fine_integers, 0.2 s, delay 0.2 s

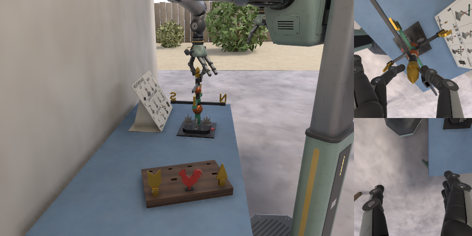R 459 -372 453, 0 0 -100, 76 65 0, 126, tips 0 -75 145, 23 74 147, 0 74 147, -23 74 147. L 533 76 322, 0 0 -100, 100 3 0, 34, tips 0 27 145, 23 -103 129, 0 -25 146, -23 -102 129. Base. Camera -440 1050 609, 71 -60 -36, -65 -76 -2
45934,-37229,45292,-13231,-28491,28,12610,0,-7532,14508,2303,7365,14673,0,7365,14673,-2303,7365,14673,53297,7608,32169,21897,22498,25,3371,0,2652,14480,2303,-10253,12901,0,-2489,14639,-2303,-10241,12902,0,0,0

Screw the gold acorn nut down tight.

45937,-37255,45280,-13232,-28494,40,12610,0,-7528,14510,2303,7360,14675,0,7360,14675,-2303,7360,14675,53331,7610,32225,16141,26870,-51,3356,0,2735,14472,2303,-10247,12891,0,-2439,14629,-2303,-10248,12893,9,-6,0
